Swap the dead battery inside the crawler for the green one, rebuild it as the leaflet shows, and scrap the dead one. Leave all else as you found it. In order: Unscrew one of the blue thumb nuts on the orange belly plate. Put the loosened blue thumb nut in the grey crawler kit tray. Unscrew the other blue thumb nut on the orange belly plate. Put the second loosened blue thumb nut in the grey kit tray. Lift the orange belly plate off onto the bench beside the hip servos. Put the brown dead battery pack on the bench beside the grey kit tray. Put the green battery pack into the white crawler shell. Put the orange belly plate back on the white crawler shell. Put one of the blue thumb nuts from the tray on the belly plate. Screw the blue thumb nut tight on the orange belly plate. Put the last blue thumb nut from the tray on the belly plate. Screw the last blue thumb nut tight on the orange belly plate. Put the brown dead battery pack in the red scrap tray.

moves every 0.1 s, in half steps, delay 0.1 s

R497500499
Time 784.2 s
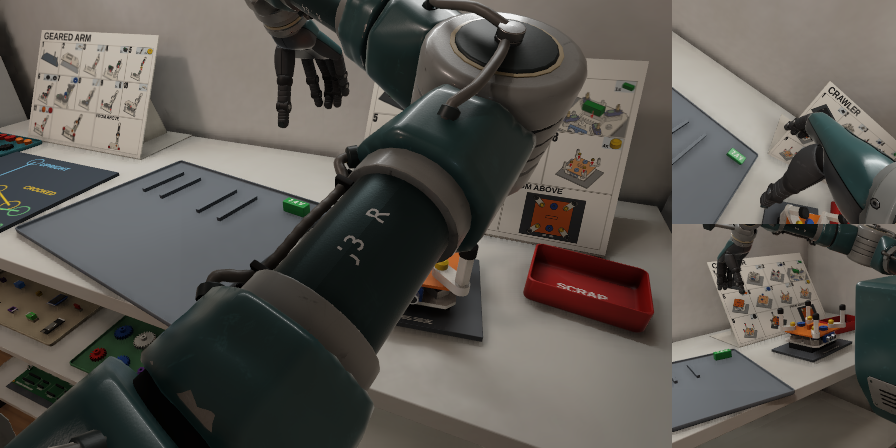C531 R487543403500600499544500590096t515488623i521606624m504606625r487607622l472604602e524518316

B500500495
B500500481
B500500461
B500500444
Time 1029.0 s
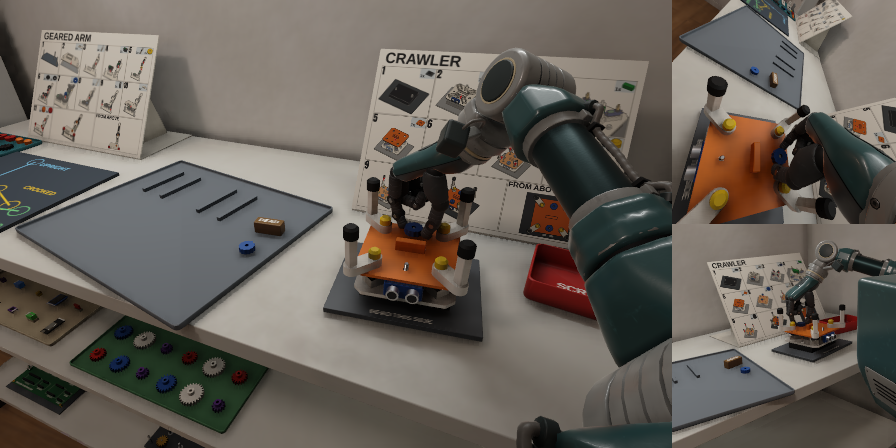C531 R526575369501600499430501572013t514526624i515565625m506543574r490540566l479539559e546547276

R499500496502600499500t502520494i502486495r500500497
R497500499502602499500t503521494i503482494m500500497l500500497
R496500500502600499500t504520494i503481494m500500497r500500497
R496500500501592502500m500500497r500500497l501500498e497490510
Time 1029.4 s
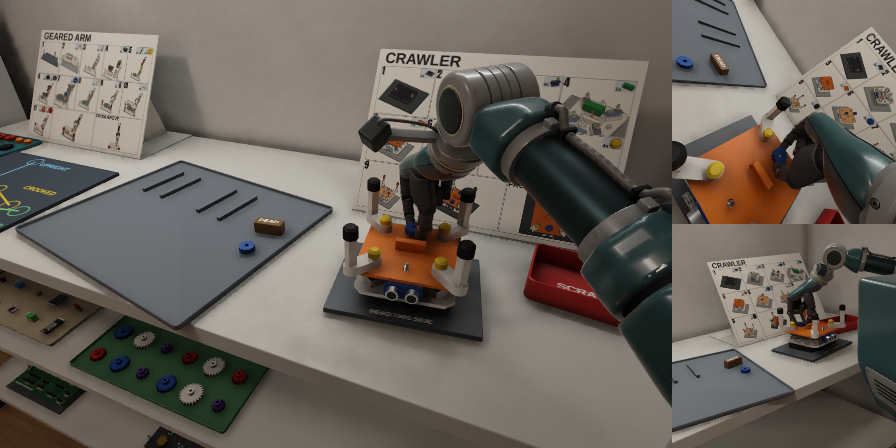C531 R527575369501600499500501600010t513529624i516564625m506543571r490540563l479540556e550543267

R496500500500582500500m500500497l501501498
R496500500500576500500m500500497r500500497l501501498
R496500500500576500500
R496500500500576500500i503482493m500500497r500501497l500500498
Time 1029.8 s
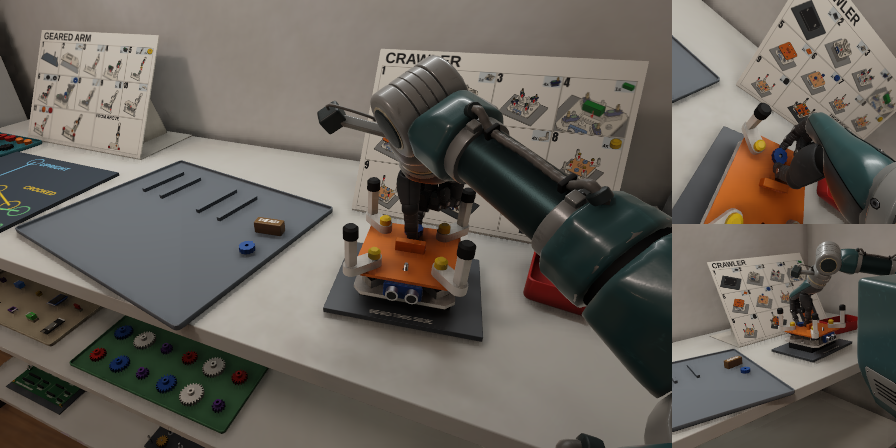C531 R527575368500600500547500588010t513529624i516564625m506544567r490540560l479540554e549542271

R496500500499572498500
R497500499500500500500t506520493m500500497l500500498
hold
Rt507520494m500501498r499501499l500501499
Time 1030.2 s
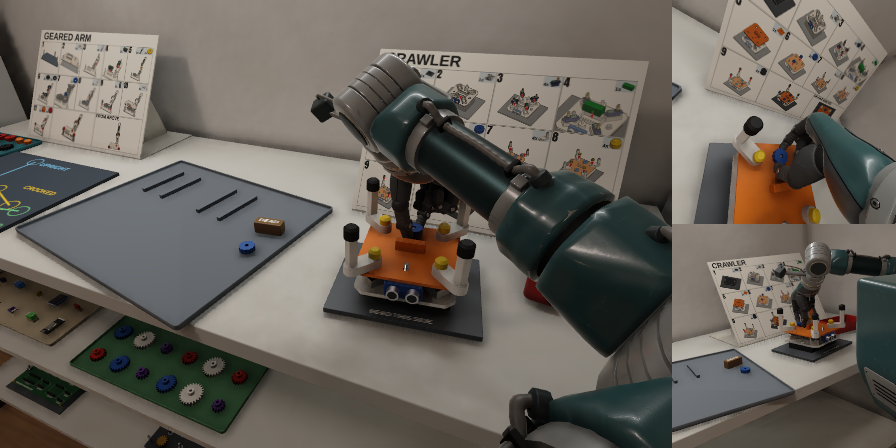C531 R527575368500600501566500576009t514529624i516564625m506544564r490541557l479540552e546541277

hold
R494498502
Rt503519494m500501500r500501499l500501499
hold
R496498501500504500500
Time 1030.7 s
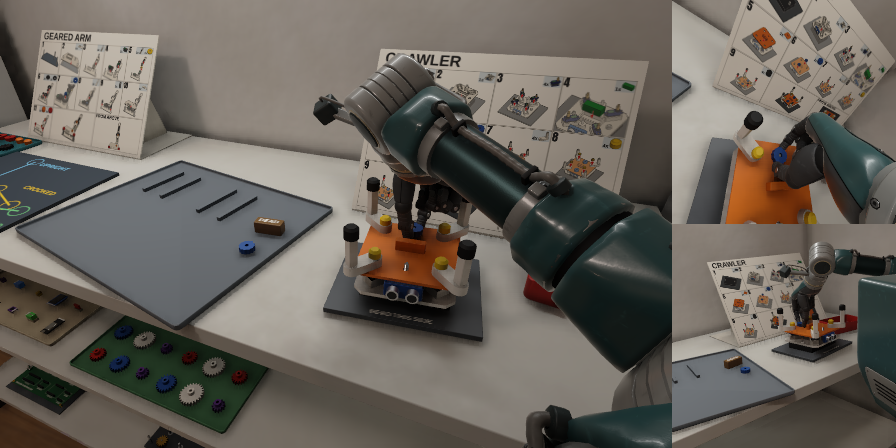C531 R527575368500600500564500577010t515530624i516564625m506545563r490542556l478542551e547541275

R494496502500512500500
R494496502499520498500
R496498500499526498500
R496498500500532500500e490490519
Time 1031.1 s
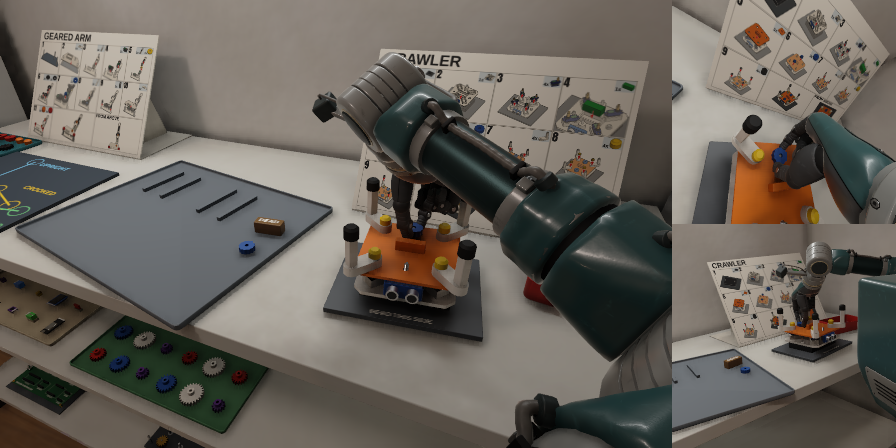C531 R527575368500600500571500571010t514530624i516564625m506545563r490542556l478542551e546541277

R496498500500538500500
R496498500500540500500
R496498500500540500500t506519494r500501500
R496498500500542500500
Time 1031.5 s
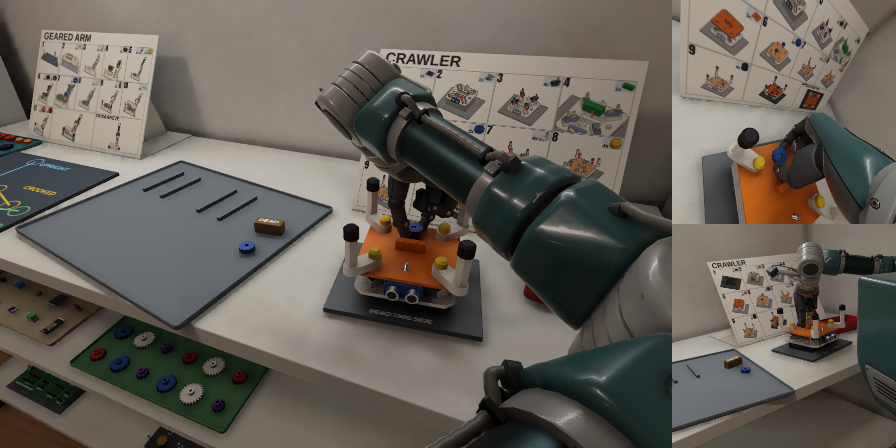C531 R526575368500600500586500550010t513530624i516564625m506545563r490542556l478542551e544539282

R495498498499546498500e475476536
R496498500499544498500e477460529
R497498499500500500500e500500500
R497498499
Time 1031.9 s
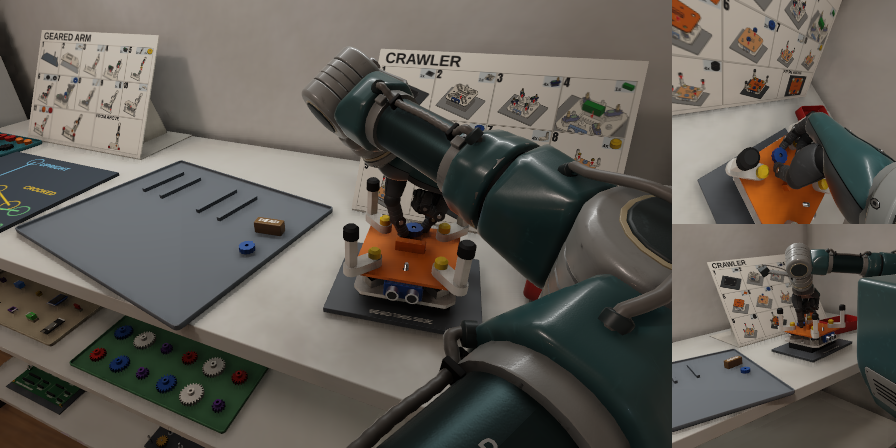C531 R526575368500600500596500528010t513530624i516565625m506545563r490543556l478542551e540536287

Rt508519494
hold
hold
Rt505518494i502482494
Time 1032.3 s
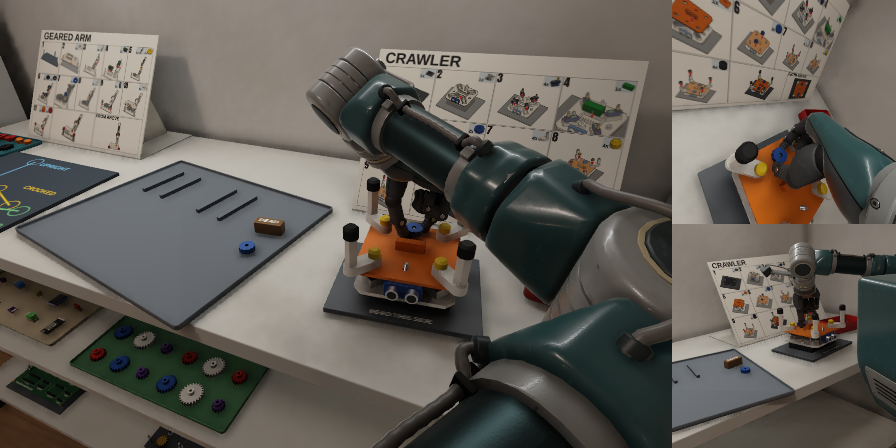C531 R526575368500600500594500533010t515530624i516565625m506545563r490543556l478542551e541538286

Rt503509498i501491498
Rt500499500i501500500
Ri500501500
Rt500498500i500501500
Rt501498500i500501500
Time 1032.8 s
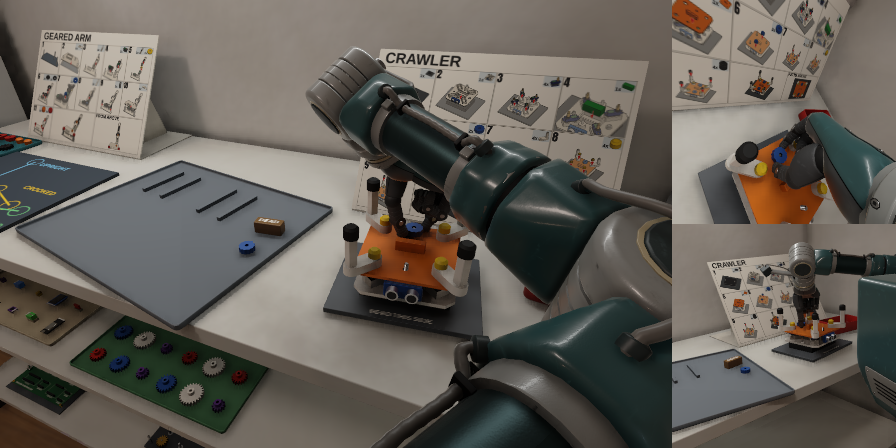C531 R526575368500600500594500533014t514528624i516567625m506545563r490543556l478542551e541538286

Rt500497500i500503500
Rt501495500i500505500m500499505r500500503l500499501
Rt500495500i499505500m500499506r500499504l501498505
Ri499502500m500500506r500496505l500498504
Rm500500506r500498505l501498506
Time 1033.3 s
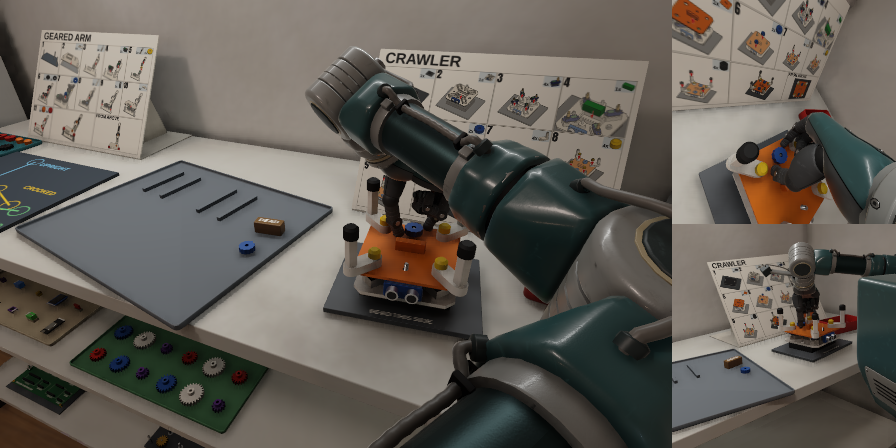C531 R526575368500600500594500533020t515523624i516572625m506544567r490543558l478541552e541538286

R497486499500496500500m500499505r500500504
R496464500500488500500m500500502r500501503l501499504
R487436501500480500500m500500502r500500502
R475418503499474498500r500500502
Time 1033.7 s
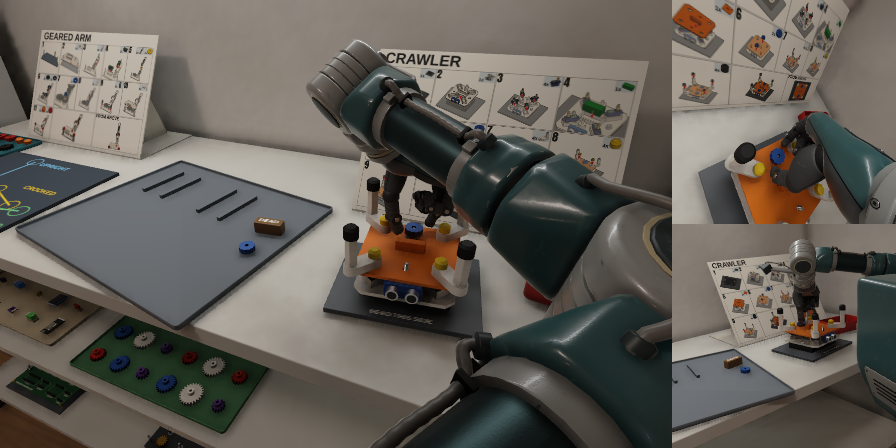C531 R526572368500600500593500536021t515522624i515572625m506544573r490541564l479539558e541536286

R457418506499472498500r500499501
R438434512500468500500
R415462514500466500500r500500501e479474523
R395486518500464500500e475480529
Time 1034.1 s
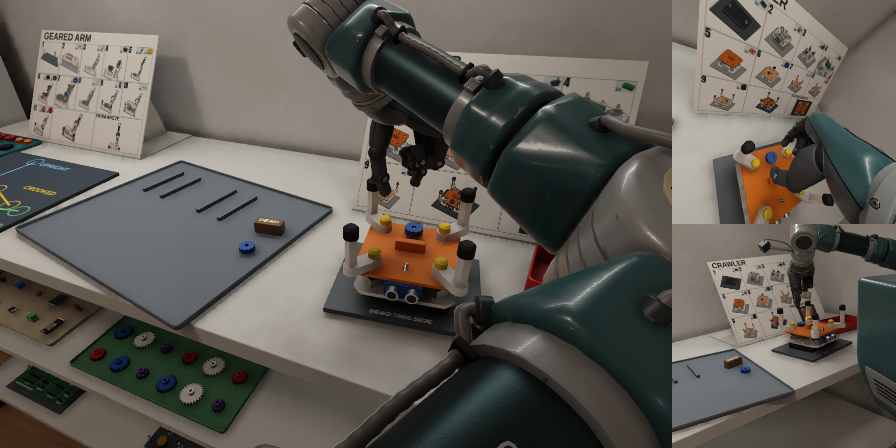C531 R519557369500600500584500554021t515522624i515572625m506544574r490540566l479539559e539529287

R385510520500464500500e471478531
R383526521500464500500e470490533
R387538519500464500500e470508538
R389550518500462500500e471524540
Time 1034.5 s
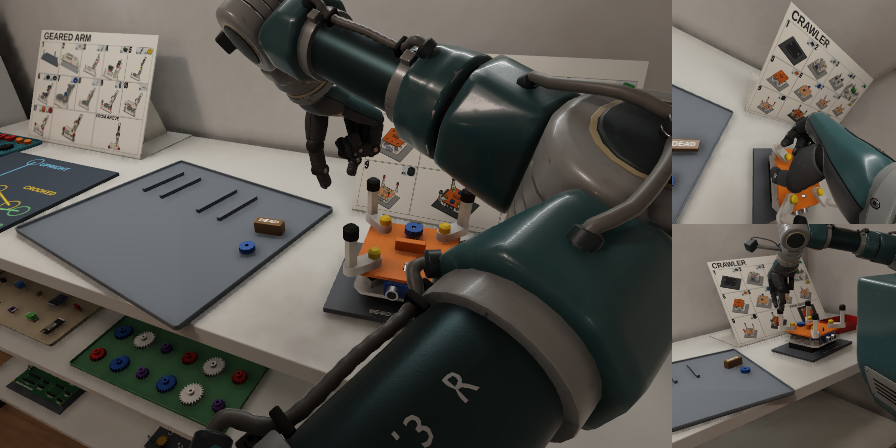C531 R497557374500600500568500574021t515522624i515572625m506544574r490541566l479539559e533525293

R393558519500464500500e469530540
R398564519500466500500e465536542
R408566517501468502500e467536537
R422566514501470502500
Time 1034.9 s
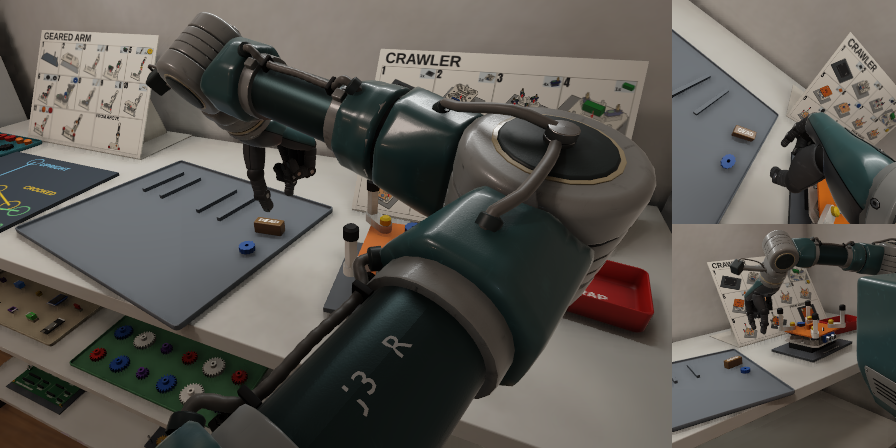C531 R476568378501600500547500588021t515522624i515572625m506544574r490541566l479539559e527530302

R445554507500474500500
R467540504500478500500
R486524501503484501500
R496512500
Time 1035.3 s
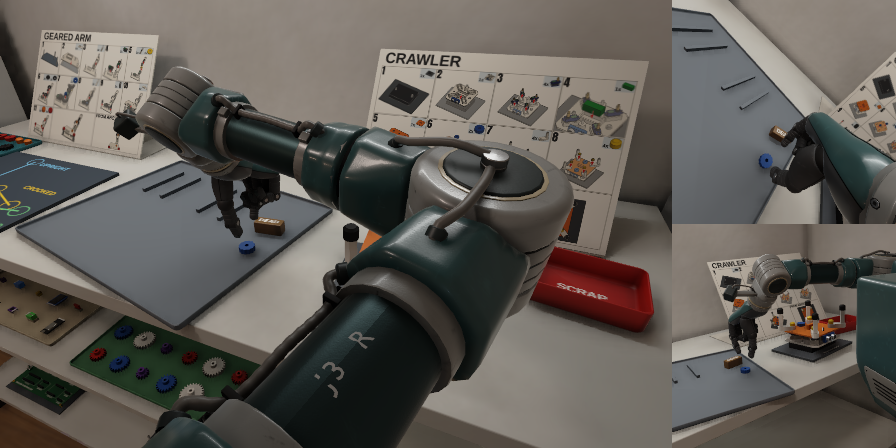C531 R463580380500600499528500596021t515522624i515572625m506544574r490541566l479539559e523537306

R497502499500498500500
R497498499
R497498499
hold
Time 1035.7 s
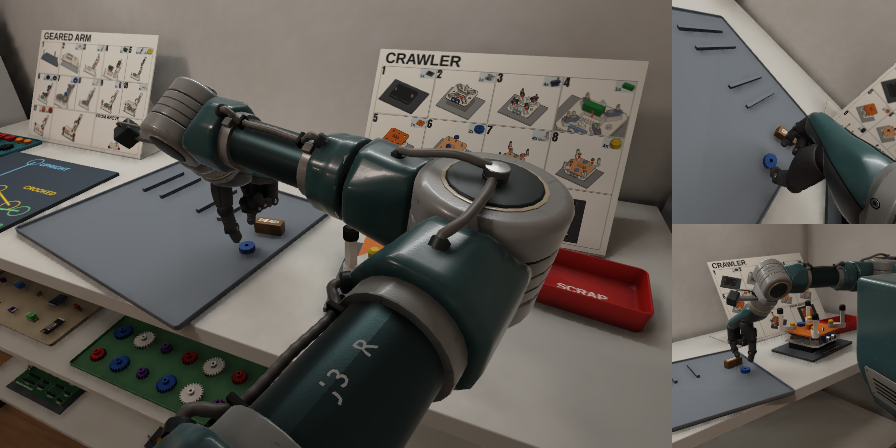C531 R463581380500600500526500597021t515522624i515572625m506544574r490541566l479539559e523538306

hold
hold
R499498498
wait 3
R499514498
R499528498
